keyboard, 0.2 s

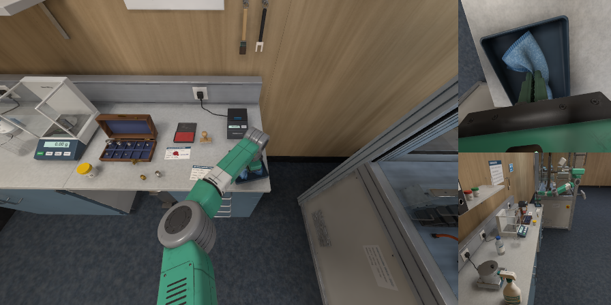R 94 652 328, 0 100 0, -23 0 97, 3. Base. Camera 673, 0 84 54, 100 0 0

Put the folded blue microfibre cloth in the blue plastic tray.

> f5 w2 x3
